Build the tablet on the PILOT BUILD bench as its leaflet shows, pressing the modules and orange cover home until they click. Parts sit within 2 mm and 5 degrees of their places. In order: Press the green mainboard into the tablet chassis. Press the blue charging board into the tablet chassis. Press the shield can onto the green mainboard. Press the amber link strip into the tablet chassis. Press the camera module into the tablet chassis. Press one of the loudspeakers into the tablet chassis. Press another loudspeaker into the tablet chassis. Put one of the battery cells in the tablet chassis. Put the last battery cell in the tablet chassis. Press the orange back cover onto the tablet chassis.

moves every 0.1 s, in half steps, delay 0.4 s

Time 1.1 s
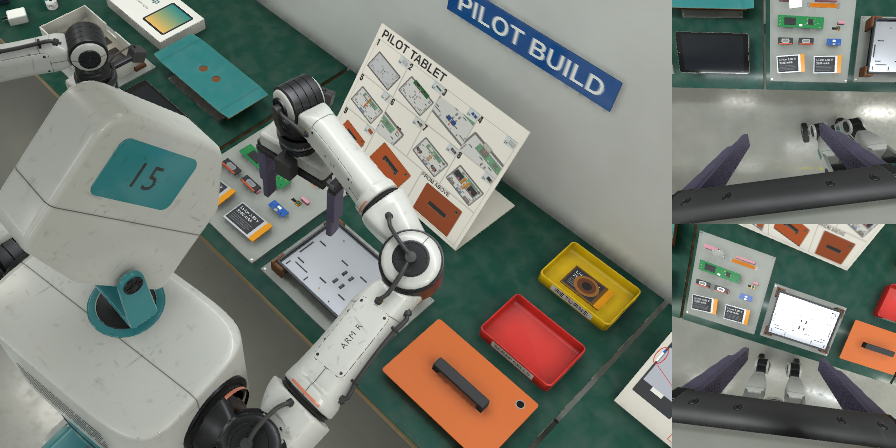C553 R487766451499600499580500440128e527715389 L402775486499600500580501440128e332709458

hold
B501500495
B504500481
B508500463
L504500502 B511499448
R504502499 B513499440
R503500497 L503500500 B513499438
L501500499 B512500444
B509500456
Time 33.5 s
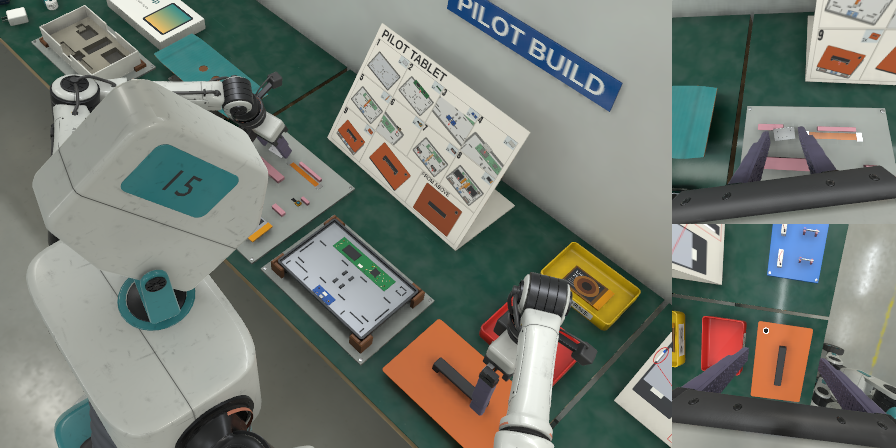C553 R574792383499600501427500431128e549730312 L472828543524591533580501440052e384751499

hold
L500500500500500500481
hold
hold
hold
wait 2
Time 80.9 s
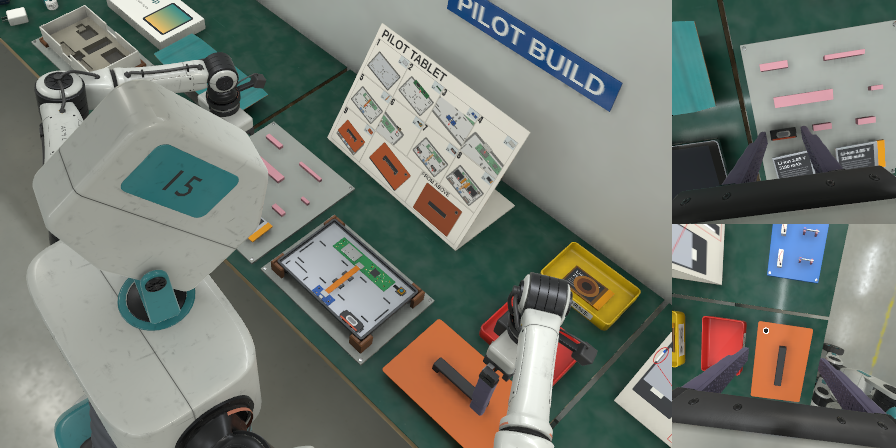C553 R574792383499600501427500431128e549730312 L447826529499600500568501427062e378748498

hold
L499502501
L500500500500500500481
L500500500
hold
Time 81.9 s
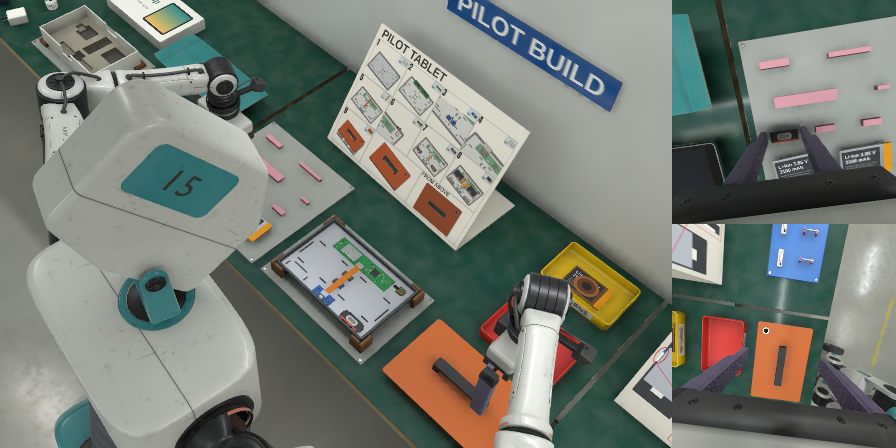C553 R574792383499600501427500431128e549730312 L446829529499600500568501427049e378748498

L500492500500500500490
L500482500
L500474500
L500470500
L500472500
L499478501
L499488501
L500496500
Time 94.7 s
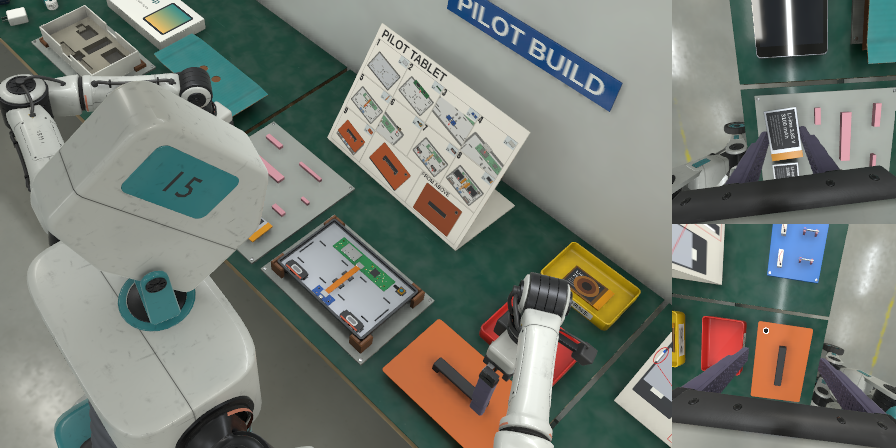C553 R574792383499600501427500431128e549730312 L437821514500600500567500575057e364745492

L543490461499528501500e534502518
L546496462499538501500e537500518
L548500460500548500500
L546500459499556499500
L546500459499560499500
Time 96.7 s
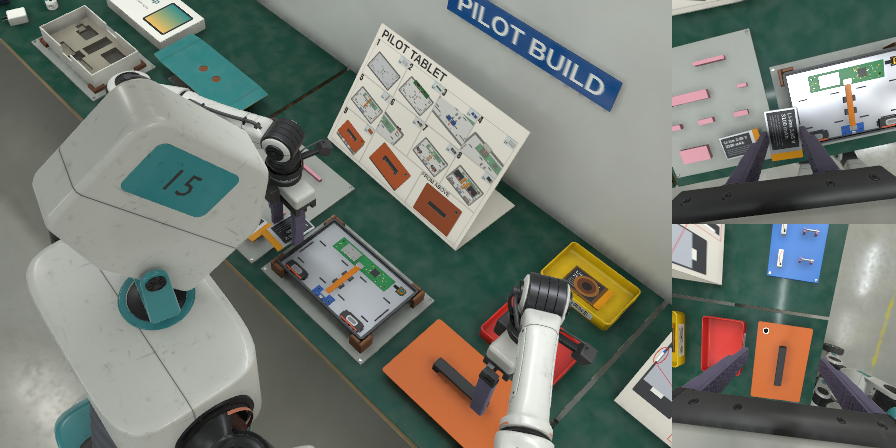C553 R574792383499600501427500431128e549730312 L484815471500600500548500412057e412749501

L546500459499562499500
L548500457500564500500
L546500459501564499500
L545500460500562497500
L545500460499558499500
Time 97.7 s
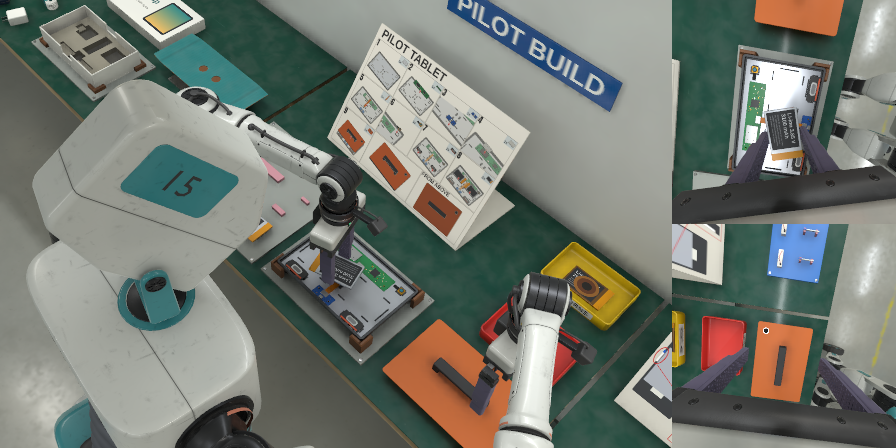C553 R574792383499600501427500431128e549730312 L507815450500600500443500418057e443749490

L527530479
L512530489500502497500
L501520499
hold
L500500500
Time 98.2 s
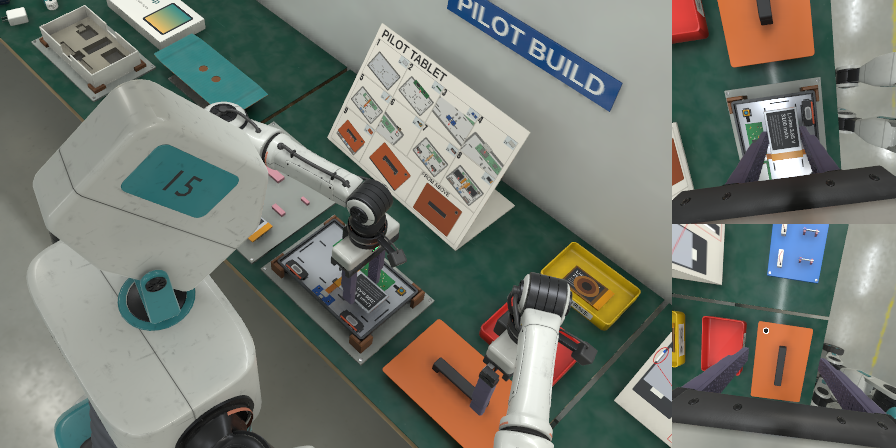C553 R575792383499600501427500431128e549730312 L517820441500600500427500431057e454751482

L500500500
hold
L500500500
hold
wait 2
L501502499
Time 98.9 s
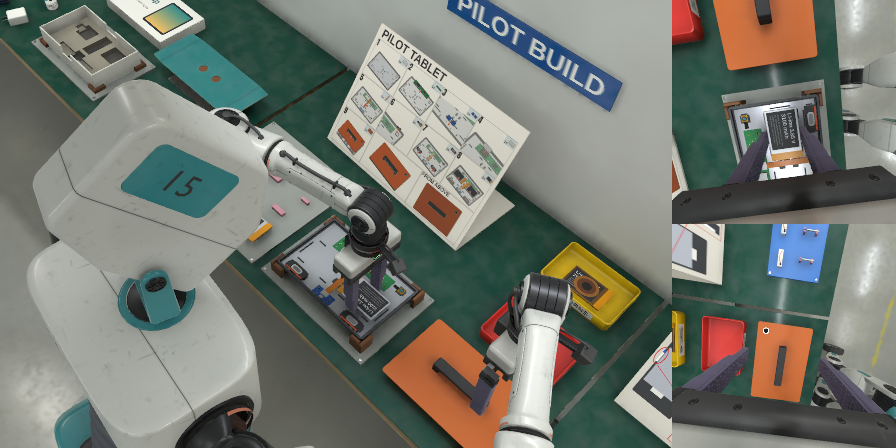C553 R574792383499600501427500431128e549730312 L517822441501600500427501432057e453753482

L501506499501500501500
L500508500
L500506500
L500504500
L500504500
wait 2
L500502500
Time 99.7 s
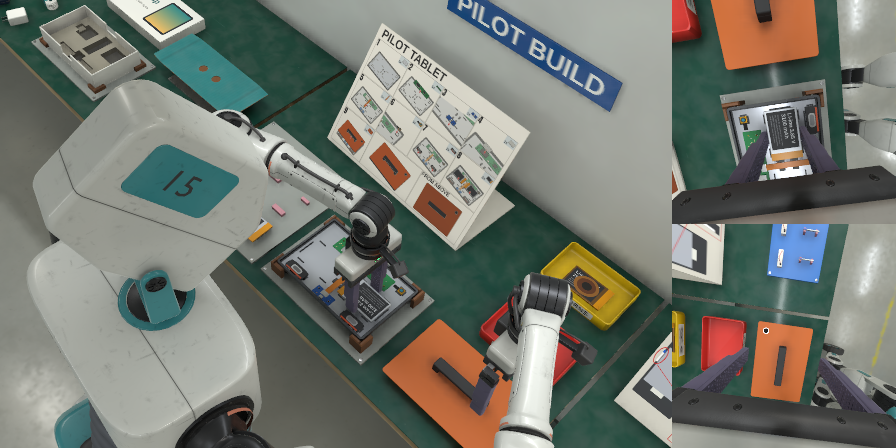C553 R574792383499600501427500431128e549730312 L518824441500600501427501432057e454753481

hold
hold
hold
hold
L500502500500500500514
L500502500500500500505
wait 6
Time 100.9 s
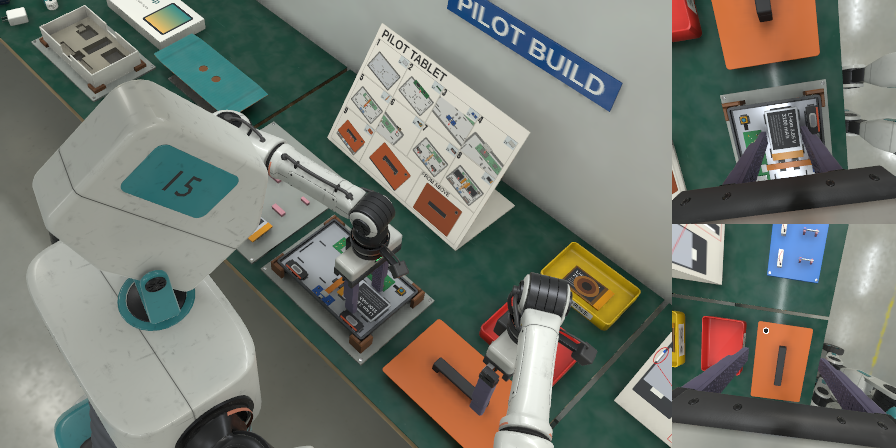C553 R574792383499600501427500431128e549730312 L518824441500600501427501432062e454753481

L496484501
L487468506500500500508
L464462529
L437470553
L421484565500498500500e416488559
L414496566e409490554
L413500567500498503500e405492547
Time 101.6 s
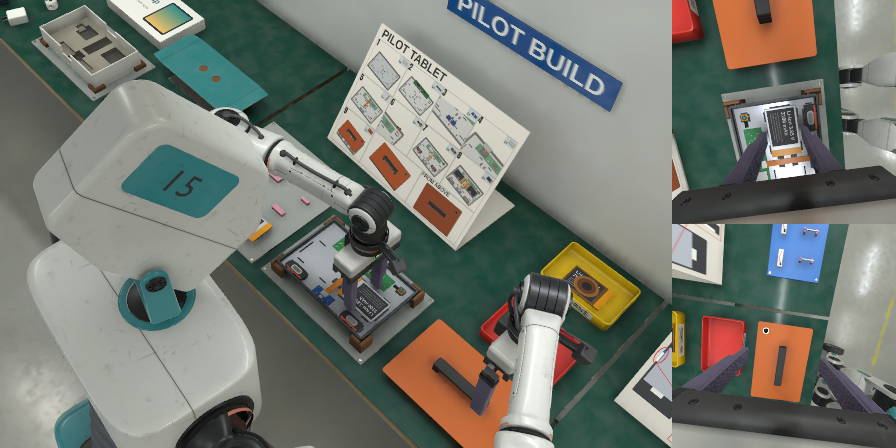C553 R574792383499600501427500431128e549730312 L516820442500600500427501432062e451751484

L412498570
L412496573
L412498573501498501500
L414500574
L414502574500498503500
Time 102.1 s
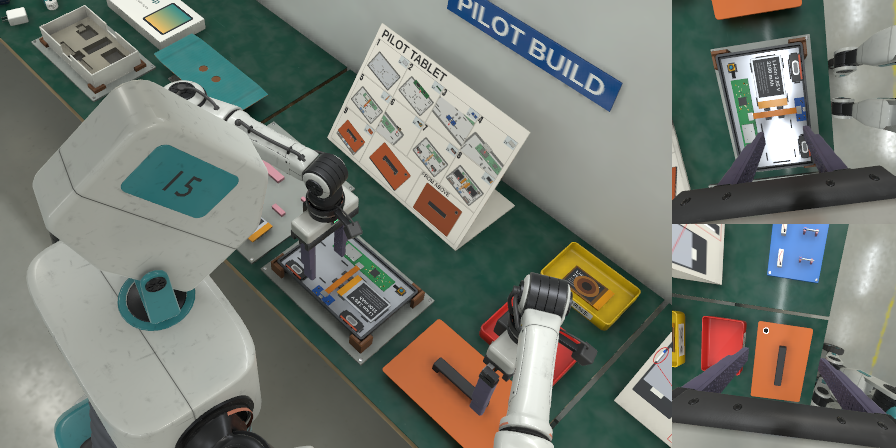C553 R574792383499600501427500431128e549730312 L491817462501600501428501430070e425749498

L416504572
L424506568501498501500
L439522552
L456536534
L476538518
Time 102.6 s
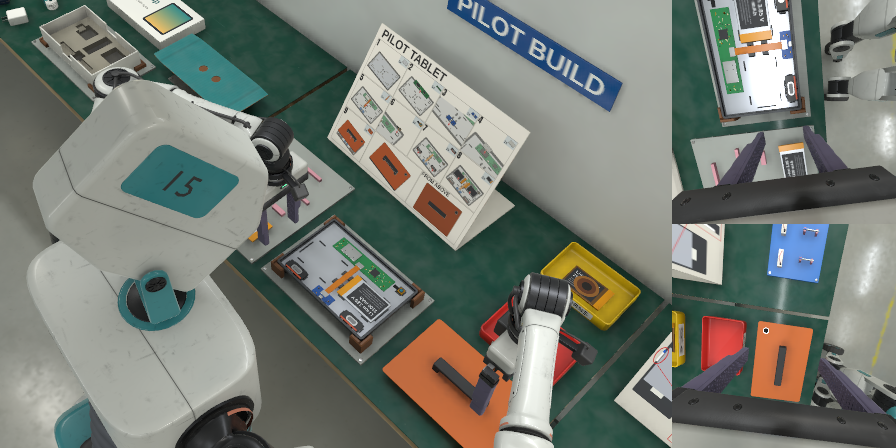C553 R574792383499600501427500431128e549730312 L470816480500600501429501429070e395748501

L492532509
L497520503
L499510499
hold
hold
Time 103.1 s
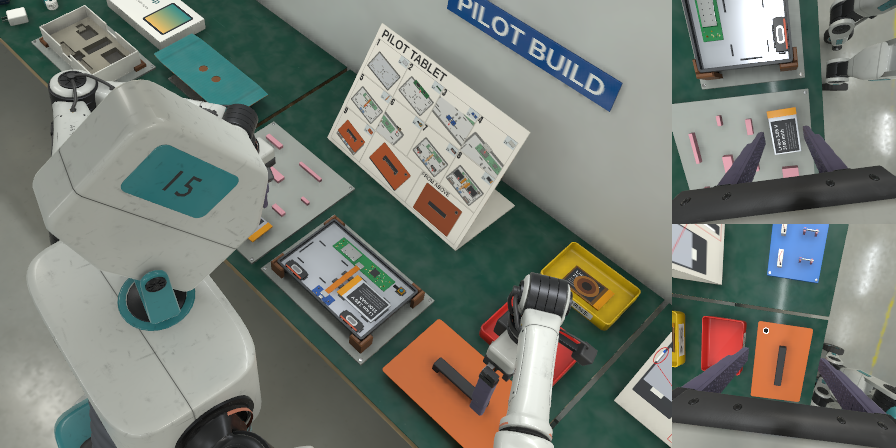C553 R574792383499600501427500431128e549730312 L457824490500600501430501429070e384749499

hold
L500500500
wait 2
L499506499500498500500
L499510499
L497512500
L499510499
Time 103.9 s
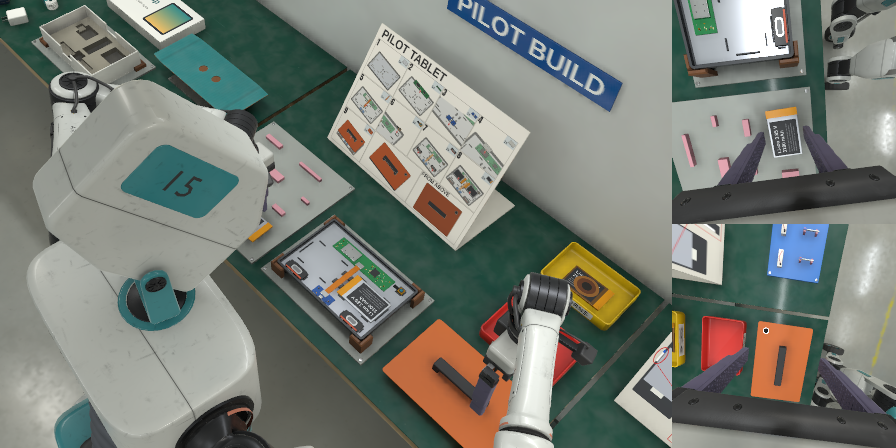C553 R574792383499600501427500431128e549730312 L457826490500600501430501429070e384749499

L500508500
L500506500
Le499490501
L500500500
hold
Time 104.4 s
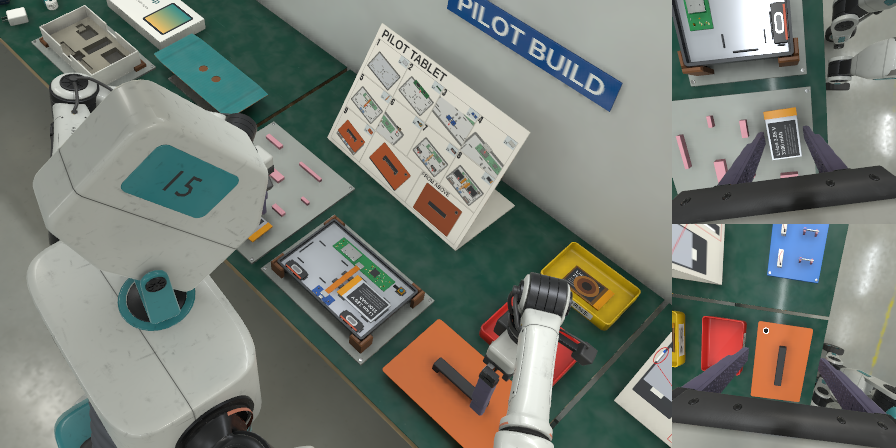C553 R574792383499600501427500431128e549730312 L457828490500600501430501428070e384750499

L501500499500500500481
hold
hold
hold
hold
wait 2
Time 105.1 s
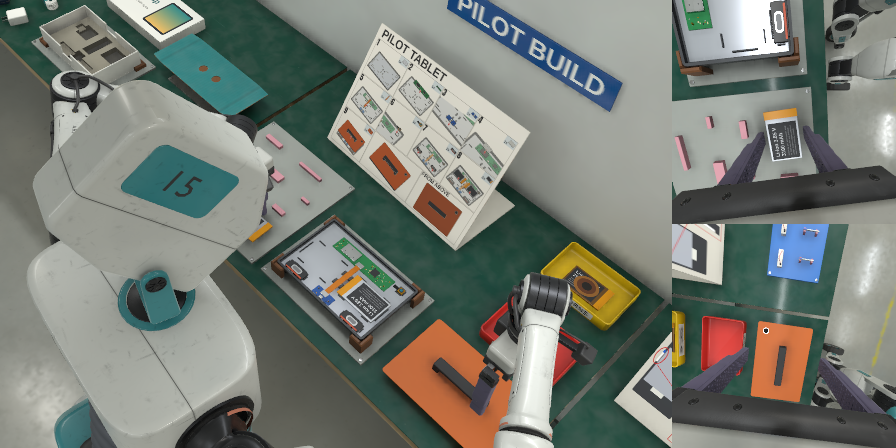C553 R574792383499600501427500431128e549730312 L457829490500600501430501428070e384749500

hold
L500492500500500500490
L500482500
L500474503
L500470503
L499470501
L499476499
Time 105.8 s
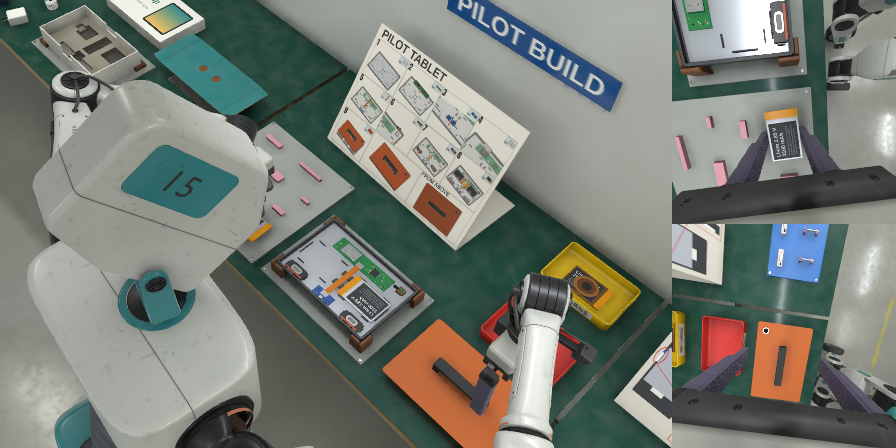C553 R574792383499600501427500431128e549730312 L457828490500600501430501428057e384748499

L500486500
hold
hold
hold
L510484491
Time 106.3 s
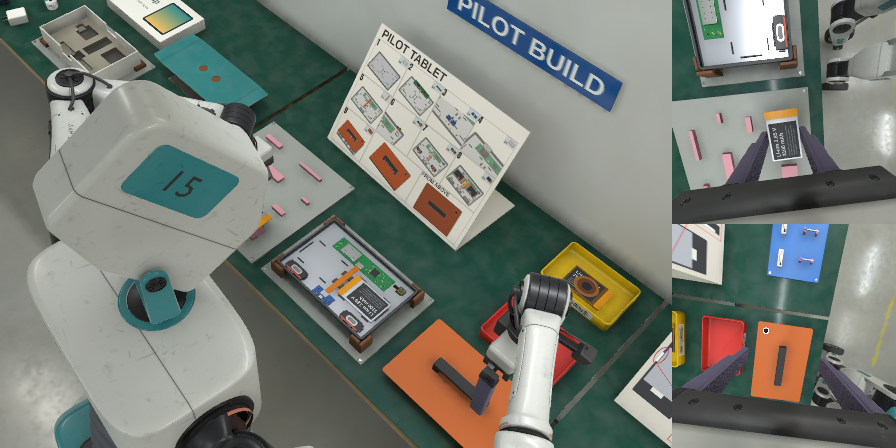C553 R574792383499600501427500431128e549730312 L457821490500600502430501428057e383747499

L528468480
L556470461
L581484444499502501500
L593494433500504500500
L596498433500504500500
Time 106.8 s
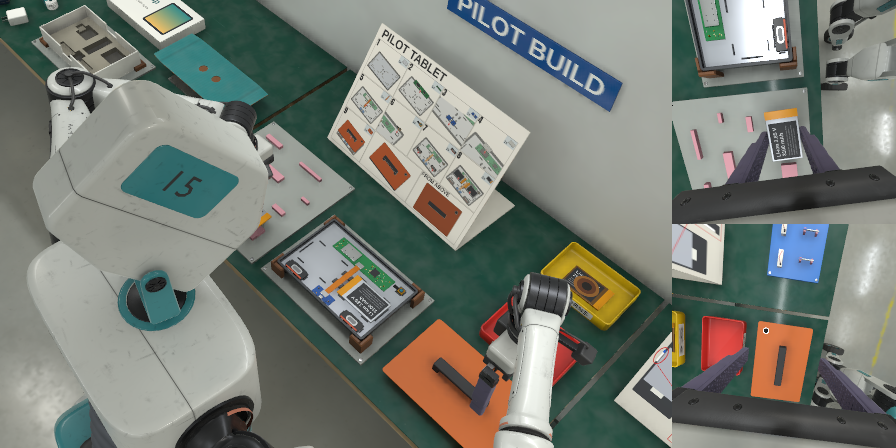C553 R574792383499600501427500431128e549730312 L458818489500600501430501428057e386746500

L593500433e613502488
L590504436501504499500e606498481
L578514446
L560524460
L535530477499502499500
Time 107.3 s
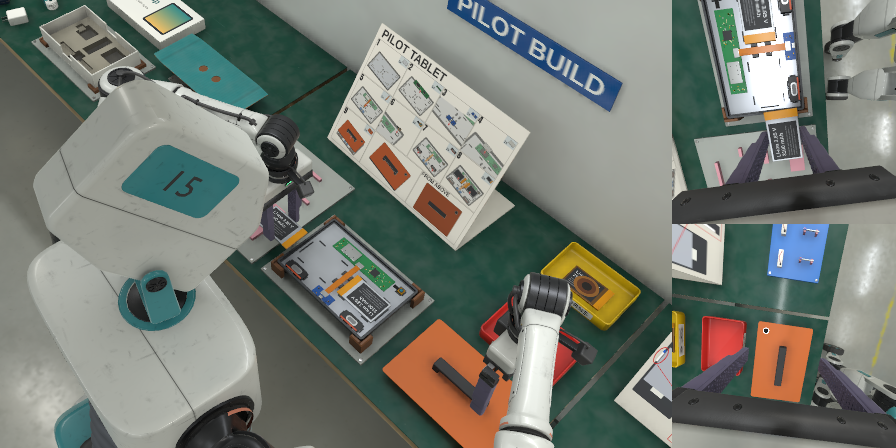C553 R574792383499600501427500431128e549730312 L481815473499600501429500430057e416748501

L513532491
L503520497
L500508500
hold
L500500503
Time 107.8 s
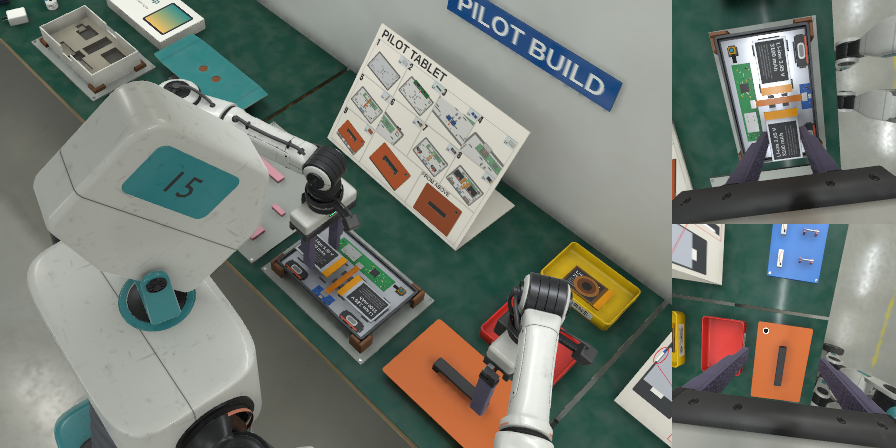C553 R574792383499600501427500431128e549730312 L497820462499600502427500432057e432751496

hold
hold
L500500500
hold
hold
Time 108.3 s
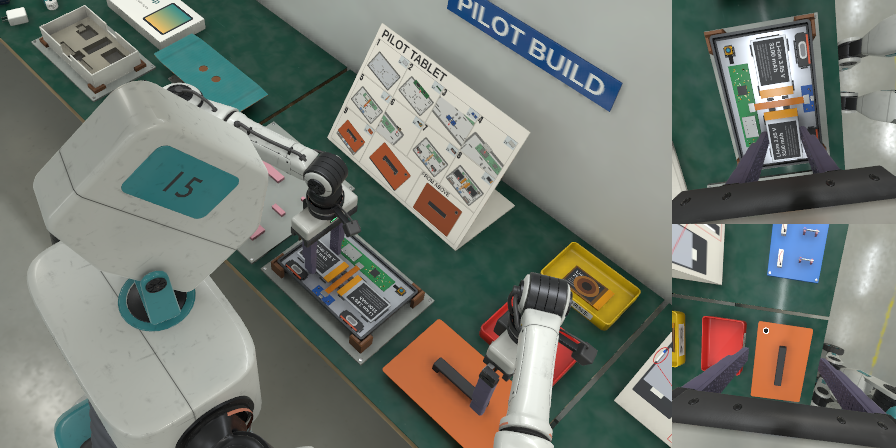C553 R574792383499600501427500431128e549730312 L497822462499600502427501432057e431751496

L499504501
L499506501499498499500
L500506500
L501506499
L500506500
L500506500
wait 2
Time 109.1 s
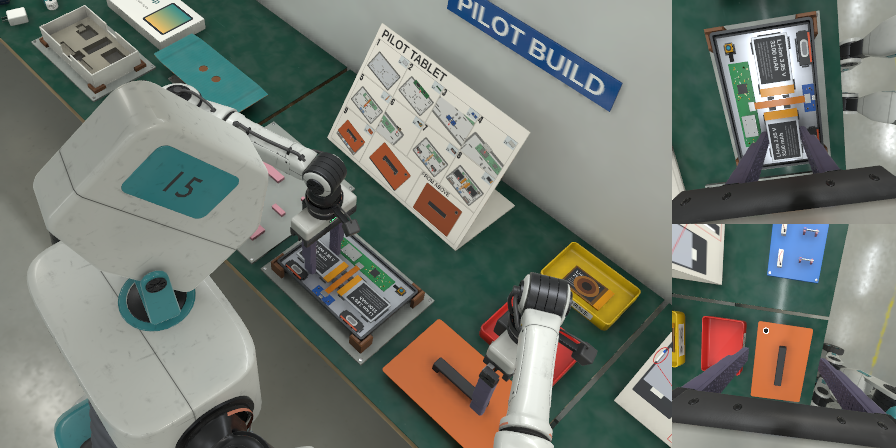C553 R574792383499600501427500431128e549730312 L497823462500600501427501431057e431752496

hold
hold
L499502501
hold
hold
L500502500499500501514
L500502500499500501505
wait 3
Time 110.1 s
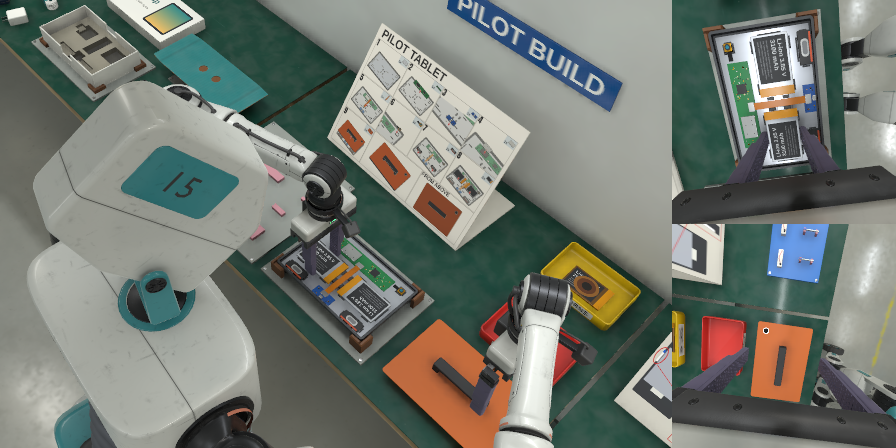C553 R574792383499600501427500431128e549730312 L497824462500600501427501431057e431752496

hold
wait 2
R486514515500500500460 L499486501
R473530532500500500460 L497468503500498500528
R458550549500500500460 L492454509501486499500
R450566555 L483454517500472500500
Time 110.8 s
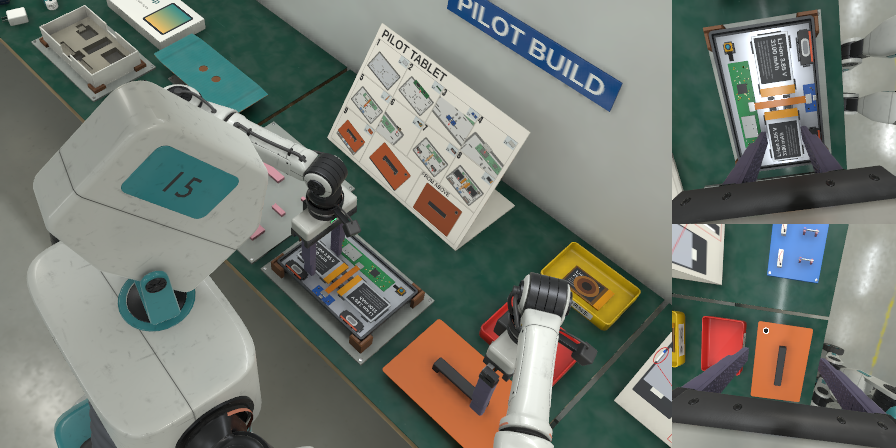C553 R574792383499600501427500431128e549730312 L497824463499600501428500431062e431752496

R458574543500500500460 L477464528500456500500
R473570527503500500460e504520520 L471478537500444500500
R487556512503500500473 L468488539500440500500
R496538504 L466494541500440500500
R500522500 L465496542500440500500
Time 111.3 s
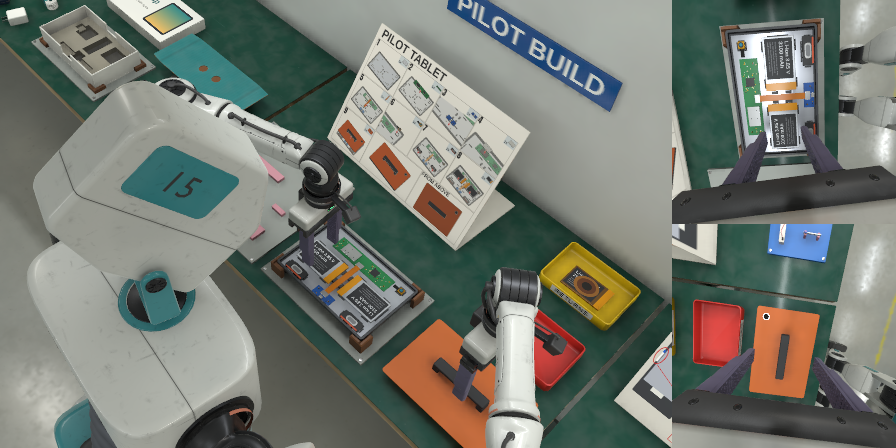C553 R565805394499600500427499431085e551735321 L495815465500600501439501421074e426748498

R500508500 L463496543499440501500e454494509
R500502500 L464498540499440501500e456490507
L464500540500440500500
R501500501 L465500539501440501500
L466498541501440501500
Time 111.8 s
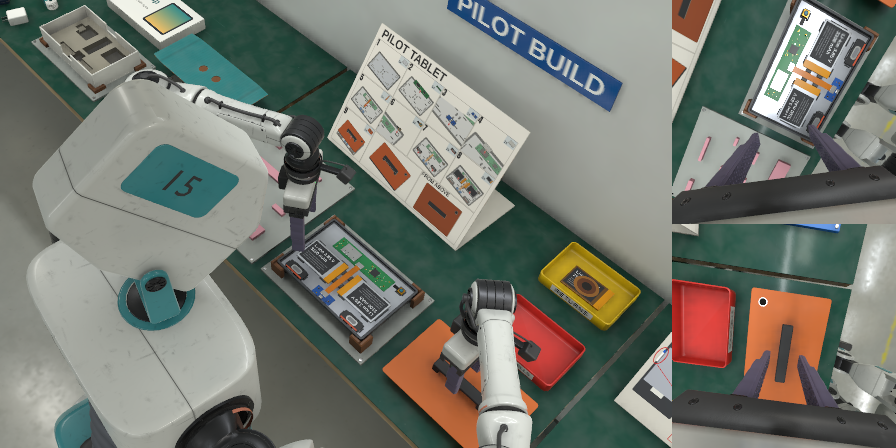C553 R562816396499600501427500431051e552738322 L486812476500600501491501400090e413747501

L466498541500442500500
L466498541500446500500
L466498541500460500500
L468498539500476500500
L474498531500488500500
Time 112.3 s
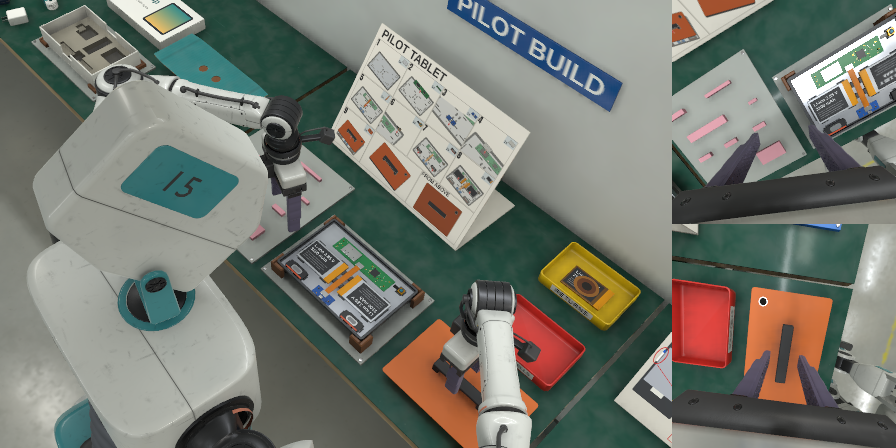C553 R562816396499600501427500431051e552738322 L476812488499600500551501414090e402746502

L483500520
L492500509
hold
hold
R501510499
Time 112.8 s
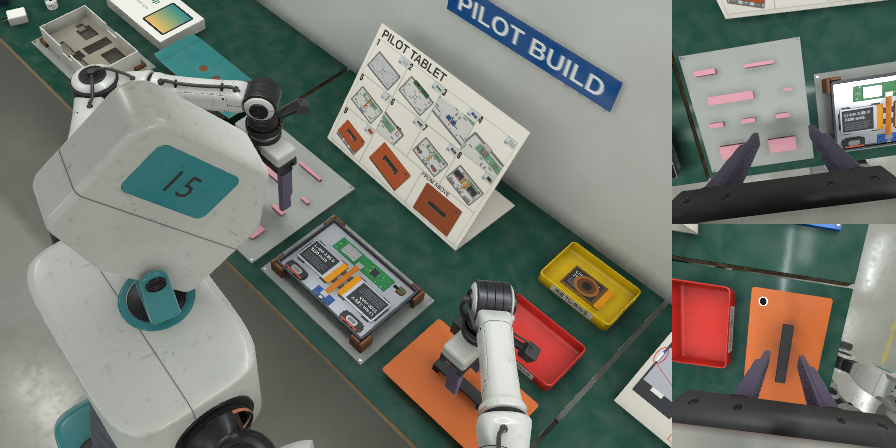C553 R562816396499600501427500431051e552738322 L469811497499600500569500428090e393746501

R500520497
R500526497
R500526500
R499520501
R500512500
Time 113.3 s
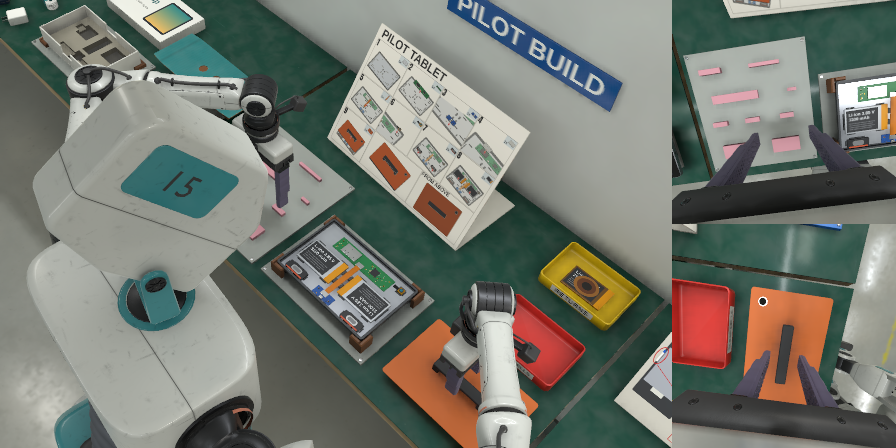C553 R562818396499600501427500431051e552739322 L468811497499600500569500427090e393746501

hold
hold
R500500500500500500460
R500500500500500500460
R500500500500500500460
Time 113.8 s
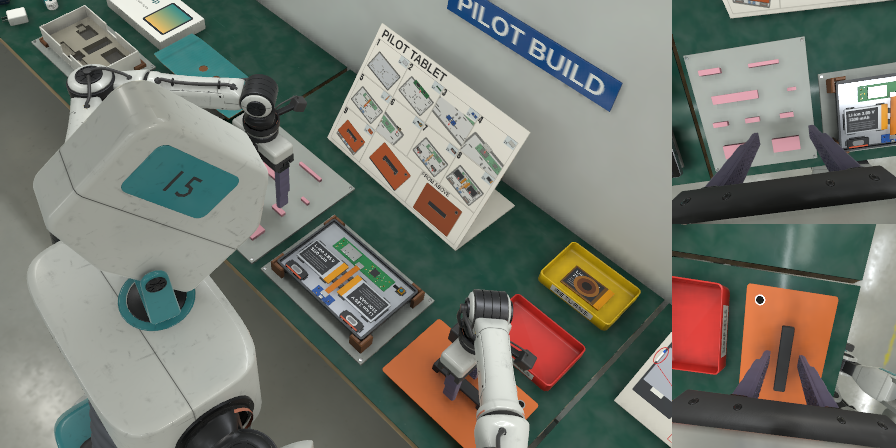C553 R562823396499600501427500431051e552741322 L469811497499600500569500427090e393746501

hold
R500500500500500500460
hold
hold
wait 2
R500494500
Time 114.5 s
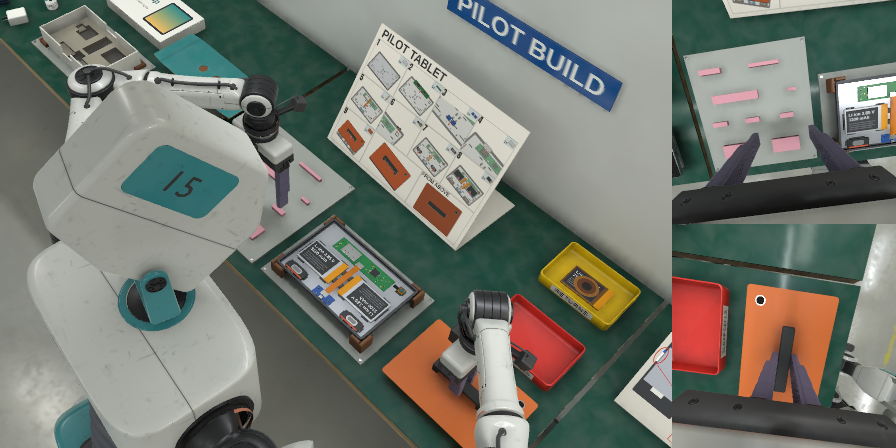C553 R562823396499600501427500431021e552741322 L469811497499600500569500427090e393746501

R500484500
R500472500
R500466500
R499466501
R499472501
R500484500
hold
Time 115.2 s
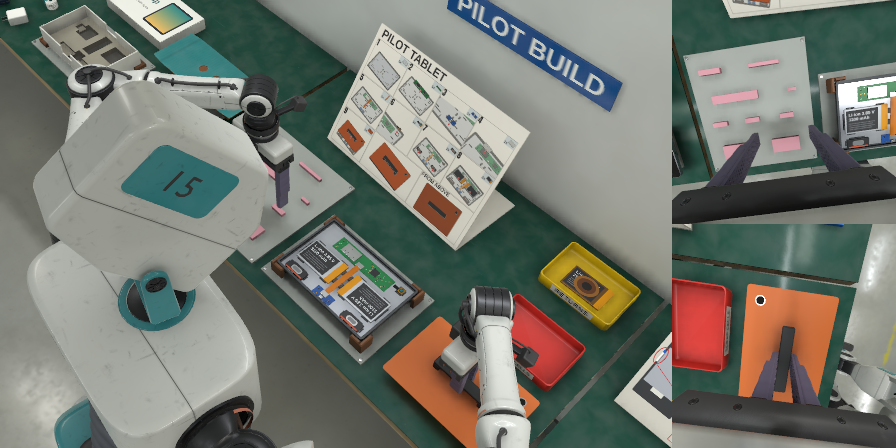C553 R562818396499600502427500431021e552739322 L469811497499600500569500427090e393746501

hold
hold
R488492513
R474486531
R456488550
R442494565e499490562
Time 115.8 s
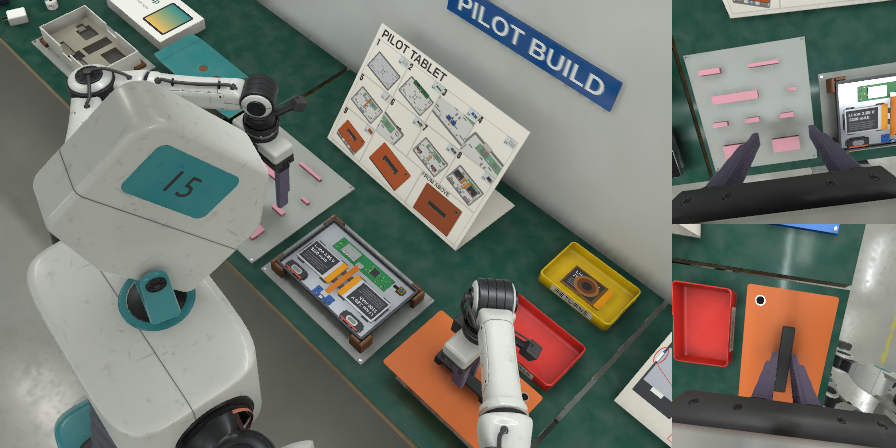C553 R562814396499600501427500431021e552738322 L469811497499600500569500427090e393746501

R435498571e496490573
R433500573
R433500573
R435498574
R435498574
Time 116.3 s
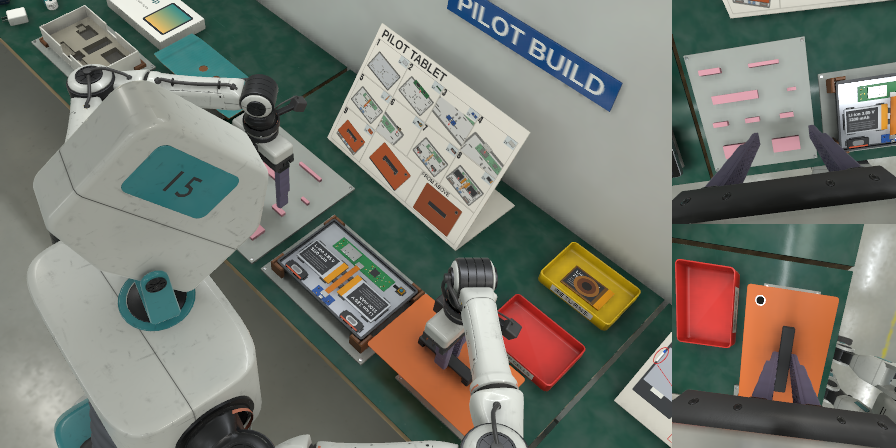C553 R552812408499600501427500431021e551736335 L469811497499600500569501427090e393746501

R435498574
R435498574
R436500576
R436500576
R438502574
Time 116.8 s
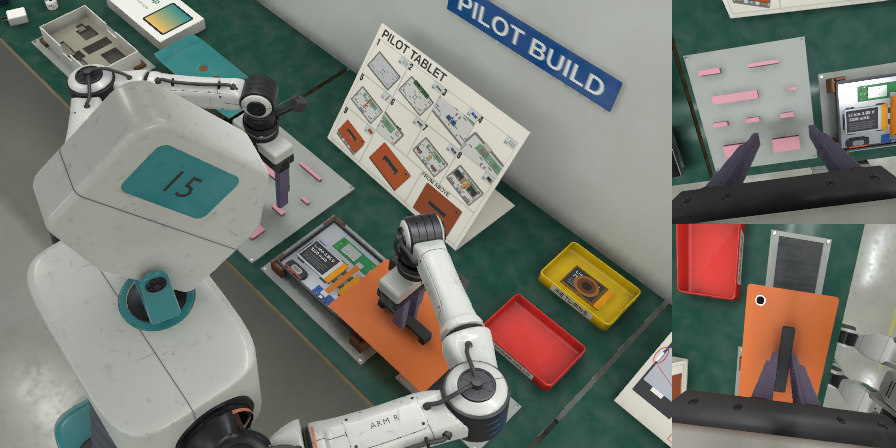C553 R534812428499600501427500431021e546736357 L469811497499600500569501427090e393746501

R445508565
R456514550
R474520528
R489522512
R497514505
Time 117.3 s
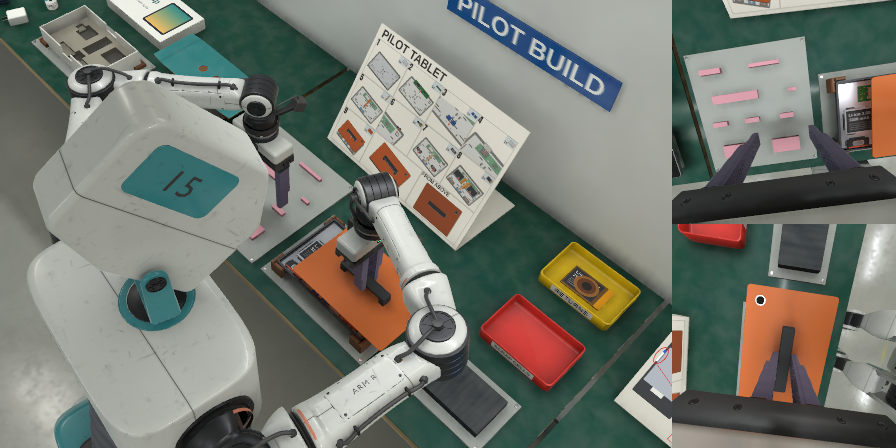C553 R515813450499600501427500431021e534738377 L468811498499600500569501427090e393746501

R500506503
R501502501
R500502500
hold
R500500500
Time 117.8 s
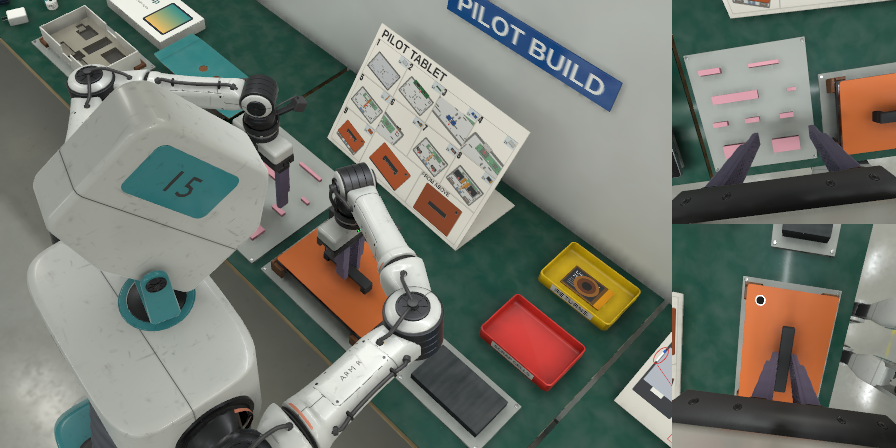C553 R511817454499600501427500431021e530741381 L469811497499600500569500427090e393746501

R500500500
hold
hold
R500500500
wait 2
R500502500
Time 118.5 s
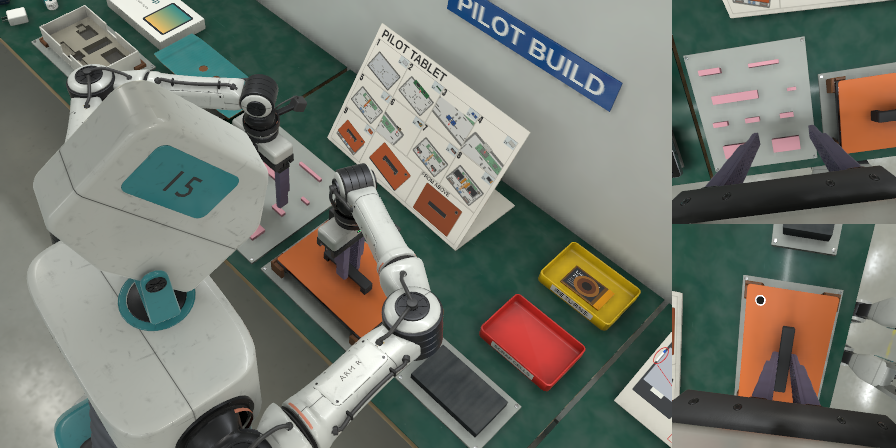C553 R511818454499600501427500431021e530741382 L469811497499600500569500427090e393746501

hold
R499504501
R499506501
R500506500
R500504500
R501506499
R501510499
R501514499
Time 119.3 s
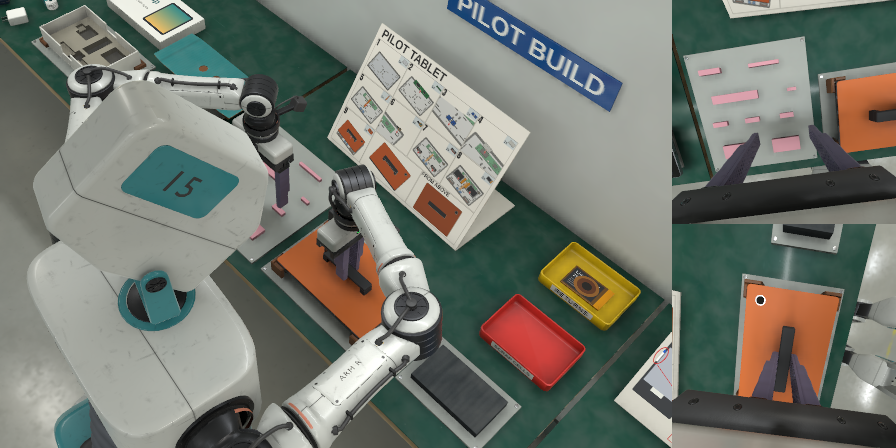C553 R511819454499600501427500431021e530742382 L468811497499600500569500427090e393746501

R500518500
R500520500
R500522500
hold
hold
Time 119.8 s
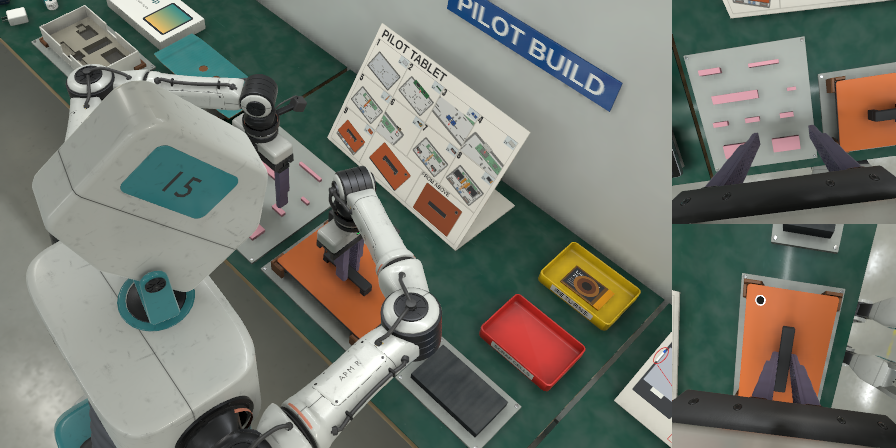C553 R511819454499600501427500431021e530742382 L468811497499600500569500427090e393746501

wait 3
R500514500499500501500
R500506500
R500502500
R500500500
R500498500
R499498499
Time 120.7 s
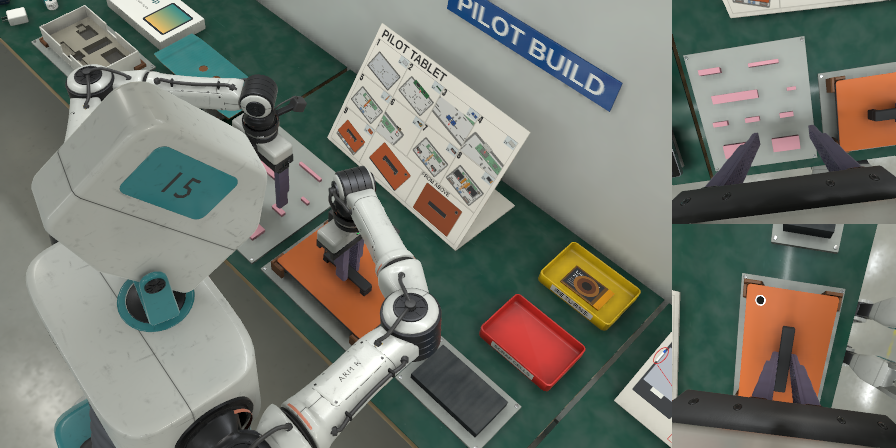C553 R511819454499600502427500431021e530742382 L468811497499600500569500427090e393746501

R500500497
R500502497
R500506497
R499510499
R499514499
R499518499
R500522497
R499524499
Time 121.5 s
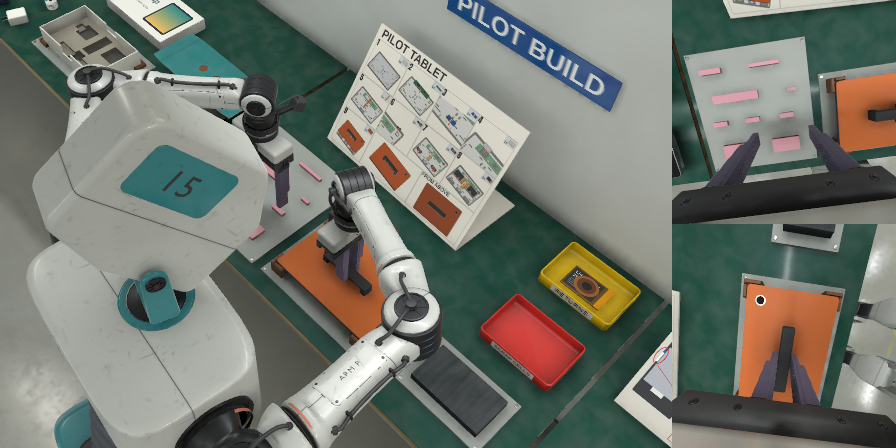C553 R511819454499600502427500431021e530742382 L468811497499600500569500427090e393746501

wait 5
R499516499
R499508499
R499504499
R499502499
R499500496
